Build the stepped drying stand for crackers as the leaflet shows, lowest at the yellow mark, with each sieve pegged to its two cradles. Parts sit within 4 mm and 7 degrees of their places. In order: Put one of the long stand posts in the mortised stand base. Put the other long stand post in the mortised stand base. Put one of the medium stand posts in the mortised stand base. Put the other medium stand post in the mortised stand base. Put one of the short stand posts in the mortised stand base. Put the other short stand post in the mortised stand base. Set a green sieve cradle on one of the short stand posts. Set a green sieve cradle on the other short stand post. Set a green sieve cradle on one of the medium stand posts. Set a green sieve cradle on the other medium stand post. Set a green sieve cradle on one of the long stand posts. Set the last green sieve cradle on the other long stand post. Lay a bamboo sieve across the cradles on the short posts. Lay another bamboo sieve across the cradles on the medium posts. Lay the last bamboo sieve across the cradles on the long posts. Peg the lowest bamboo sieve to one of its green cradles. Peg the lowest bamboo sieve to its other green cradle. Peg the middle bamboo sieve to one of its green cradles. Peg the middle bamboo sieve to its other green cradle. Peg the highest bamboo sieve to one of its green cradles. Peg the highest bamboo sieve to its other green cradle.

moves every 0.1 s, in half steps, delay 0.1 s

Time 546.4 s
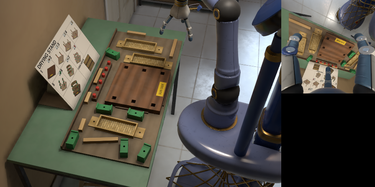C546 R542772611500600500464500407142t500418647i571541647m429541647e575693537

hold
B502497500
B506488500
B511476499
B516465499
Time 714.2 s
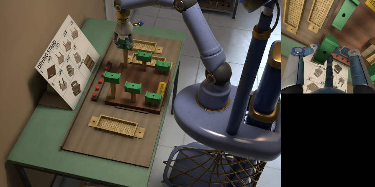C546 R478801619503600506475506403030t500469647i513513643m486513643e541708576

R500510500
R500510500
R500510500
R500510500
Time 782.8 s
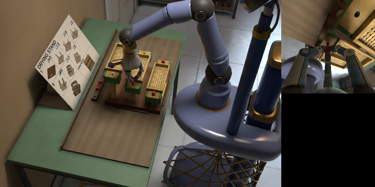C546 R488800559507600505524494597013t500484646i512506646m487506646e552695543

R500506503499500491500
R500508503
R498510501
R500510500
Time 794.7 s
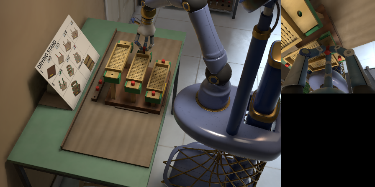C546 R502803615492599491596510527012t500485646i511506646m488508647e549700563

R500510500
R500510500
R500510500
R500512500
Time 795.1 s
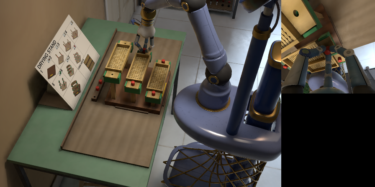C546 R502805615492599491596510527013t500485646i511506646m488508647e548700564

R500512500
R500510500
R500506500
hold
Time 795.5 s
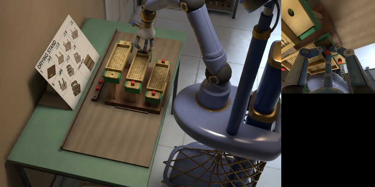C546 R502808615492599491596510527013t500485646i511506646m488508647e547701565

Rt501510495i491496496m512490493
Rt501512495i490495495m513489492
Rt501513494i489495494m515488491
Ri488494494m515488490
hold
Rt500507497i494497497m508493495
Rt500500501i500500501m500500501
R500500500t500499500i501501500m499500500
Rt500498500i502501500m499501500
Rt500498499i502501499m498501499
Rt500498499i502501499m498501499
Rt500498500i502501500m498501500
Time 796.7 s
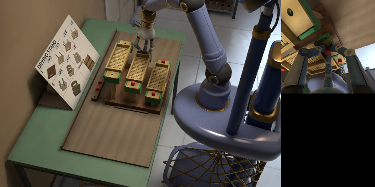C546 R502808615492599491596510527017t500482647i513507646m486509647e547701565

Rt500499500i503502500m498501500
Rm498500500
R500484500
R500460500i501501501
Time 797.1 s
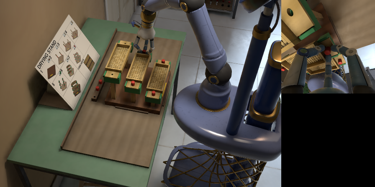C546 R502808615492599491596510527022t500481647i516509646m484510647e547701565

R496434498
R488414494502500496500
R472408485503500493500t500498500i502501500m499500500
R453414475503500493500
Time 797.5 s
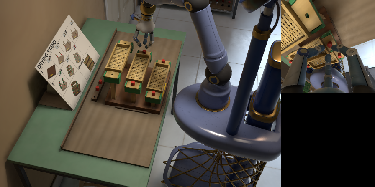C546 R501794615493599492596509527023t500481646i517510647m483510647e551698561

R432436467503500493500
R417460459503500493500
R407484456503500493500
R405504452501500494500
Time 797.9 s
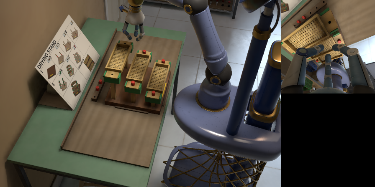C546 R487780608498600495596504527026t500479647i518511647m482510647e547699557

R406518454502500496500
R408526453502500496500e438538502
R410534453502500496500
R413542456505500497500
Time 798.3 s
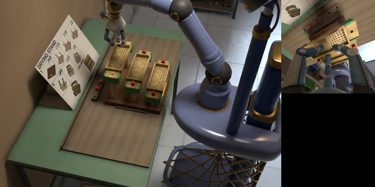C546 R467783598503600496596498527026t500479647i519511647m482510647e533706557

R418552457505500497500
R428564458502500496500
R439576462502500496500
R451588469503500498500
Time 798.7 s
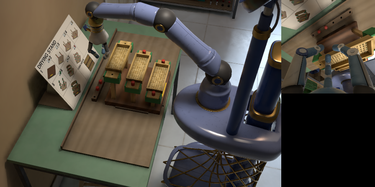C546 R449794589507600499596493527026t500479647i519511647m482510647e518719556

R465596475503500498500
R479600481505500497500
R492598486504500495500
R501588492
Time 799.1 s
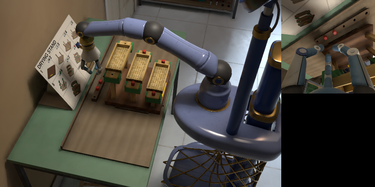C546 R441815583511599502596489527026t500479647i519511647m482510647e508732554

R507572495502500499500
R508552497
R504532499502500499500
R503514500
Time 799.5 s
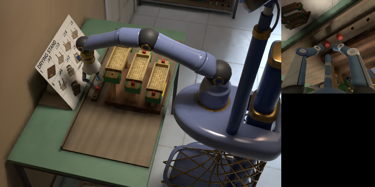C546 R442831581513599503595486527026t500479647i519511647m482510647e505739553

R500502500
hold
hold
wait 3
R500510500
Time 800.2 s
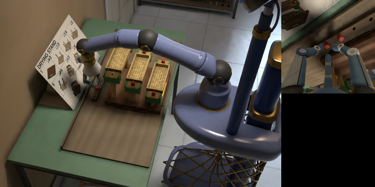C546 R442833581514599503595486527026t500479647i519511647m482510647e504739553

R500522500503500500500
R500524500
R502522499
R500518500
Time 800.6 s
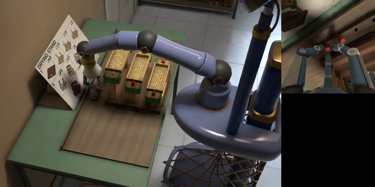C546 R442836581514599505595486527026t500479647i519511647m482510647e503741552

R500512500
R500506500
hold
hold
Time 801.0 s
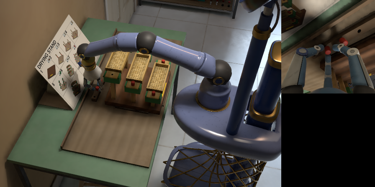C546 R442839581514599505595486527026t500479647i519511647m482510647e503743552

Rt500505500i495497500m505497500
hold
Rt500505500
Rt500505500i495497500m505497500
Rt500505500i495497500m505497500
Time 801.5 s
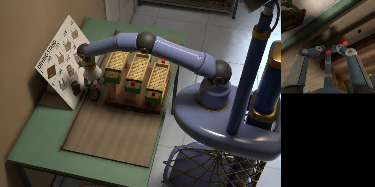C546 R442839581514599505595486527017t500483647i514508647m486508647e503743552

Rt500501499i498499499m502499499
Rt500505497i493496495m508496495
Rt500510494i487493492m513492491
Rt500512494i485491491m516491490
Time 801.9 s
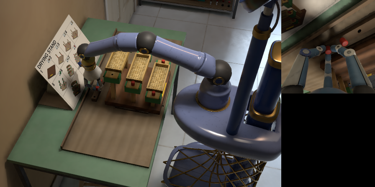C546 R442839581514599505595486527014t500484647i513508647m487507647e503742552

hold
Rm514492491
hold
hold
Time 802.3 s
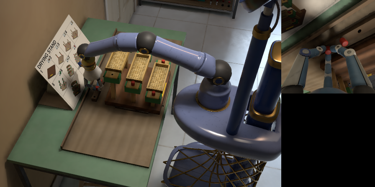C546 R442839581514599505595486527012t500485646i512507646m488507646e503743552

hold
R500476500
R500450500500496500500
R497428502498486501500
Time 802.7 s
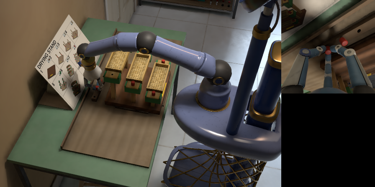C546 R442838581514599505595486527012t500485646i512507646m488507646e503742552

R490414503497476502500
R488406501496470501500
R494406499497466500500
R499406498498466501500
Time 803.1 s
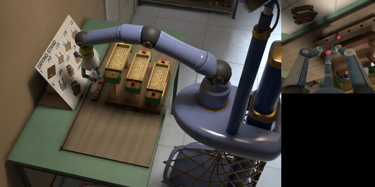C546 R440819582511599505590488542012t500485646i512507646m488507646e507734553

R504404495497466502500t500512494m513491492
R512406489497466502500
R520408486497466500500
R529412479497466500500
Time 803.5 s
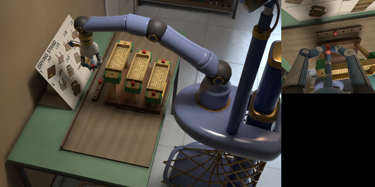C546 R441798580508600506576490564012t500485646i512507646m488507646e513725552

R540420474498466501500
R553430467498466501500
R562442463498466501500
R569472459498466501500
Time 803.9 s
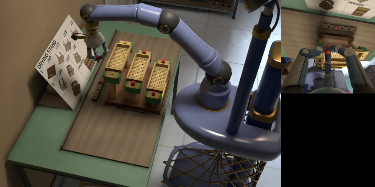C546 R449781575505600506556492582012t500485646i512507646m488507646e524712549

R569502459500468500500
R548534471499472498500
R526556484499474498500
R509554496500480500500
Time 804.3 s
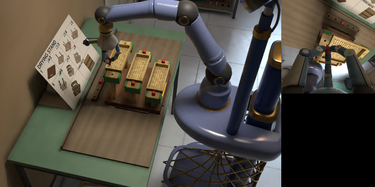C546 R462780566502600507535493593012t500485646i512507646m488507646e539701545

R503538498498488501500
R502520499498494501500
R500506500500498500500
hold
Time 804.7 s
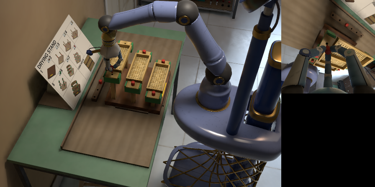C546 R464789566502600506524494597012t500485646i512507646m488507646e539701545

hold
Rm512491493
R500500500
hold
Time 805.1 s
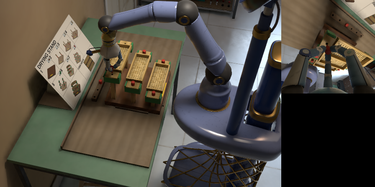C546 R464789566502600506524493597012t500485646i512507646m488506646e539701545

hold
R500502500
R500504500
R502506499500500503500
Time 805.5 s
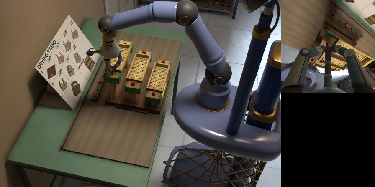C546 R464790566502600506524493597012t500485646i512507646m488506646e539701545

R502508499
R502508499501500502500
R500510500
R500510500
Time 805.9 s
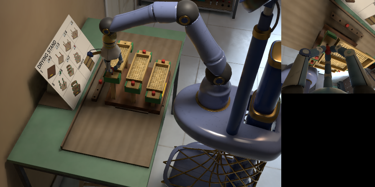C546 R464791565500600507525493597012t500485646i512507646m488506646e539701545

R500510500
R500510500
R500510500
R500510500i487491492
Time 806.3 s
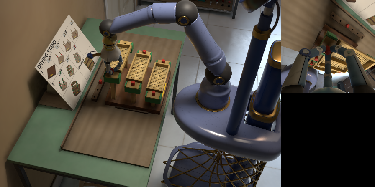C546 R464794565500600507525493597012t500485646i512507646m488506646e538701545

R500510500
R500512500
R500512500
R500508500
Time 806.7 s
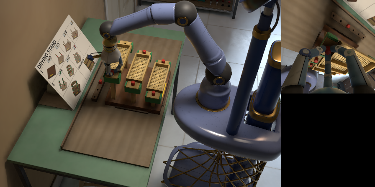C546 R464796565500600507525493597012t500485646i512507646m488506646e537702545

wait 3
R500502500t500506497i493495496m506495496
R500500500t500499500i499500500m501500500
Ri501500500m499500500
Rt500499500i501501500m499501500
Rt500498500i502501500m498501500
Rm498501500
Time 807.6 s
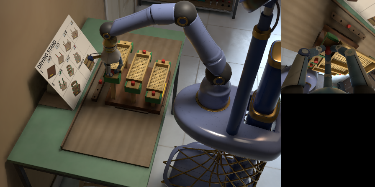C546 R464797565500600507525493597017t500483647i514508646m486508646e537702545

Rt500498500i502501500
Rt500499500m498501500
R500496500i502501500m498501500
R500476500
R498452504m499501500
R487436516497500500500
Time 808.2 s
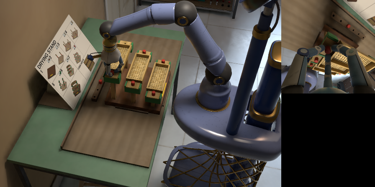C546 R463795565500600507525493597022t500481647i516510647m483509647e538701545

R471434535495500496500t500498500i502501500m499501500
R452462556494500495500e452534536
R439498570492500496500m499501500
R437528574493500497500
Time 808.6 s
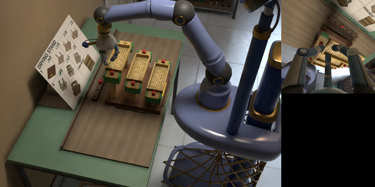C546 R457782572502600504524496597024t500480647i518510647m483510647e534704549

R441546569495500496500
R452564561495500496500
R464582550494500499500
R478592538494502499500
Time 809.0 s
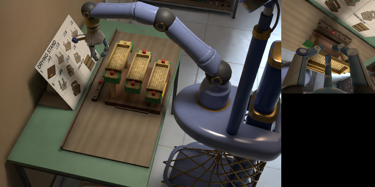C546 R445792587506600499524500597026t500479647i518511647m482510647e518720560

R489598525495502496500
R497602517495500496500
R504600512494500499500
R506590505494500499500
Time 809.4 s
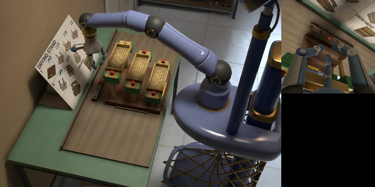C546 R443813593509599494525504597026t500479647i518511647m482510647e511733566

R508576501
R507558500497500500500
R507540500
R504522499
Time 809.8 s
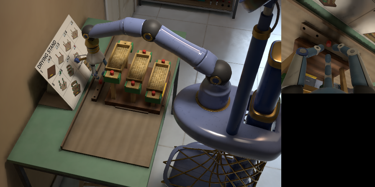C546 R444830594510599491525507597026t500479647i518511647m482510647e508740569

R502506499500500500500
hold
R500500500
hold
hold
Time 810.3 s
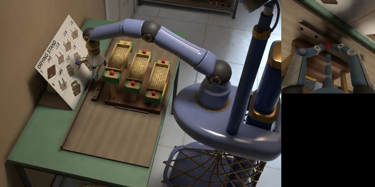C546 R445833594510599490525507597026t500479647i518511647m482510647e508741569

hold
R500510500
R502522499
R502524499
R500520500
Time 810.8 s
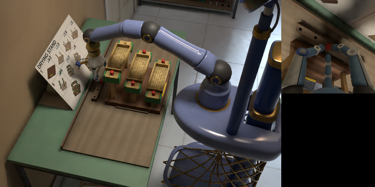C546 R445835593510599490525507597026t500479647i518511647m482510647e508742569

R500516500
R500512500
R500508500
hold
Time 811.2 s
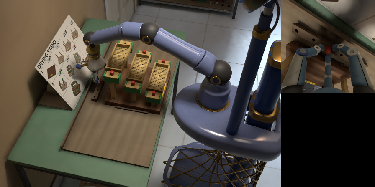C546 R445839593510599490525507597026t500479647i518511647m482510647e507744569

hold
Rt500503500i498499500m502499500
Rt500505500i496497500m504498500
Rt500505500
Rt500505500i496497500m504497500
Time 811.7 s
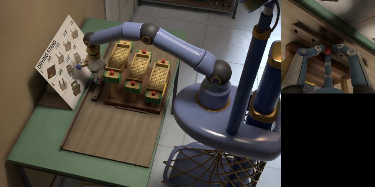C546 R445840593510599490525507597022t500482647i517510647m483510647e507744569

Rt500505500i495498500m504497500
Rt500501500i495498500m505497500
Rt500502499i497499499m503498499
Rt500507496i492495495m509495494
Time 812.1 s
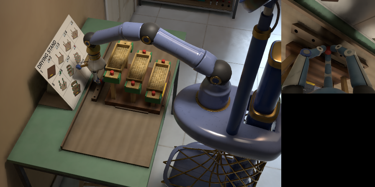C546 R445840593510599490525507597015t500485647i513508647m486508648e507744569

Rt500512494i487492492m514492491
Rt500513493i485492490m516491490
Rt500510495i488493493m513493493
Rt500508497i490495495m510494495
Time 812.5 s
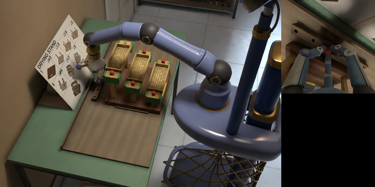C546 R445840593510599490525507597012t500486646i513507646m487507646e507744569

hold
R500494500
R500474500t500508496
R498448501500502500500
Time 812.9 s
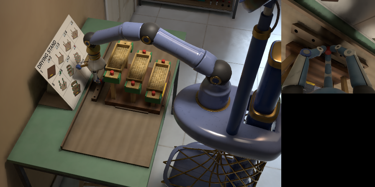C546 R445839593510599490525507597013t500486647i513507646m487508647e507744569

R495422503502514499500
R492404506502526499500
R494398509503532500500t500508496i489494494m511493494
R498396511503534500500t500510496i488493493m513492493
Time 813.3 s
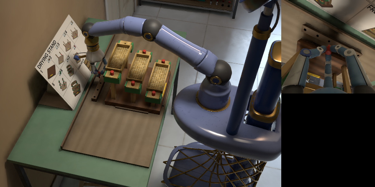C546 R444823594509599490535506594013t500486646i513507646m487508647e509737568

R506396515504534499500t500511495i486492492m514491492
R515398521504534499500t500511494i486492491m515491491
R527404528502534499500
R540410535502534499500
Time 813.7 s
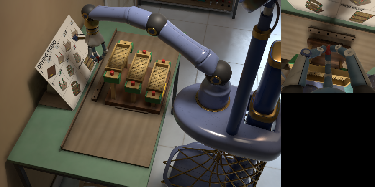C546 R445800598506599492558503581012t500487646i512507646m487508647e514729567

R552420542503532500500
R563430544503532500500
R571442548500534500500
R576456552500534500500t500510495i487493493m513491492
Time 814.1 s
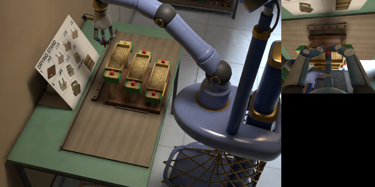C546 R455782606503600492577503564012t500486646i512507646m487507646e523719568

R581478555502534499500t500509496i489494494m511492493
R579502552502532499500t500510495i487493493m513491492
R561534540503530500500t500508496i490495495m510493494
R536556523501526502500t500509496i489494494m512492493
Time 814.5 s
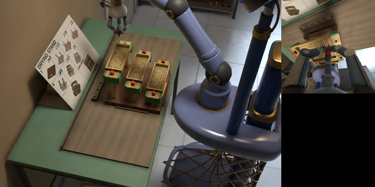C546 R473777618500600492591503542012t500486646i512507646m487507646e533710568

R517556510500520500500t500510495i487493493m513492492
R506542505502512499500t500511494i486492492m515491491
R501522502502506499500t500510496i488494494m512492493
Rt500508496i490495494m511493494
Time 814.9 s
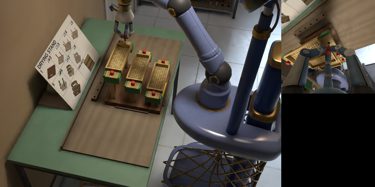C546 R478788621499600493596503528012t500486646i512507646m487507646e535709568

R500500500i490495495m510493495
Rt500508496
Rm510493494
hold
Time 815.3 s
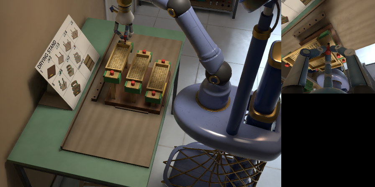C546 R478789621499600493596503527013t500486646i512507646m487507647e535709568

hold
R500502500498500501500
R498506501495500503500
R498508501
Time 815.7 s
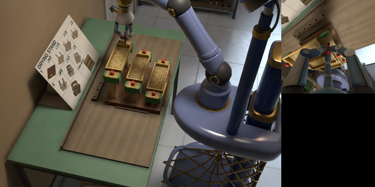C546 R478790621498600493596503527013t500486646i512507646m487507646e535709568

R500508500
R500510500
R500510500
R500510500
